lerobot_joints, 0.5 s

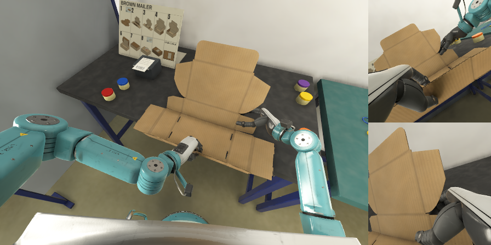R joints 8 14 7 102 61 -53 28, 518 -199 894, 23 88 -42, 95 -29 -8, 47, tips 15 16 124, 21 77 126, 4 77 125. L joints 64 28 -110 124 -14 -69 106, 368 -26 857, 22 -35 -91, -88 32 -34, 0, tips 16 -41 124, 25 -53 125, 2 -53 125. Torso joints 322. Base. Head 4 54. Camera 136 5 1368, 58 4 -81, 7 -100 0
{"right_j1.pos": 7.6, "right_j2.pos": 14.1, "right_j3.pos": 7.3, "right_j4.pos": 101.6, "right_j5.pos": 60.9, "right_j6.pos": -53.0, "right_j7.pos": 28.3, "right_grip.pos": 49, "right_thumb_x.pos": 15.1, "right_thumb_y.pos": 15.7, "right_thumb_z.pos": 124.3, "right_index_x.pos": 20.9, "right_index_y.pos": 77.4, "right_index_z.pos": 125.5, "right_middle_x.pos": 4.0, "right_middle_y.pos": 77.2, "right_middle_z.pos": 125.1, "left_j1.pos": 64.1, "left_j2.pos": 27.5, "left_j3.pos": -110.1, "left_j4.pos": 123.7, "left_j5.pos": -14.2, "left_j6.pos": -69.4, "left_j7.pos": 105.6, "left_grip.pos": 0, "left_thumb_x.pos": 15.8, "left_thumb_y.pos": -41.2, "left_thumb_z.pos": 123.9, "left_index_x.pos": 24.6, "left_index_y.pos": -52.9, "left_index_z.pos": 124.7, "left_middle_x.pos": 2.2, "left_middle_y.pos": -52.9, "left_middle_z.pos": 124.8, "t1.pos": 322.3, "forward.pos": 0.0, "left.pos": 0.0, "turn_left.pos": 0.0, "pan.pos": 3.8, "tilt.pos": 54.2}

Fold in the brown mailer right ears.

{"right_j1.pos": 9.2, "right_j2.pos": 20.6, "right_j3.pos": 12.2, "right_j4.pos": 100.7, "right_j5.pos": 67.1, "right_j6.pos": -59.9, "right_j7.pos": 31.8, "right_grip.pos": 49, "right_thumb_x.pos": 15.1, "right_thumb_y.pos": 15.5, "right_thumb_z.pos": 125.1, "right_index_x.pos": 20.9, "right_index_y.pos": 77.8, "right_index_z.pos": 125.5, "right_middle_x.pos": 4.0, "right_middle_y.pos": 77.4, "right_middle_z.pos": 125.2, "left_j1.pos": 64.1, "left_j2.pos": 27.5, "left_j3.pos": -110.1, "left_j4.pos": 123.8, "left_j5.pos": -14.1, "left_j6.pos": -69.4, "left_j7.pos": 105.5, "left_grip.pos": 0, "left_thumb_x.pos": 17.9, "left_thumb_y.pos": -70.7, "left_thumb_z.pos": 108.8, "left_index_x.pos": 19.2, "left_index_y.pos": -36.4, "left_index_z.pos": 117.0, "left_middle_x.pos": 4.4, "left_middle_y.pos": -42.0, "left_middle_z.pos": 119.0, "t1.pos": 322.3, "forward.pos": 0.0, "left.pos": 0.0, "turn_left.pos": 0.0, "pan.pos": 3.8, "tilt.pos": 54.2}
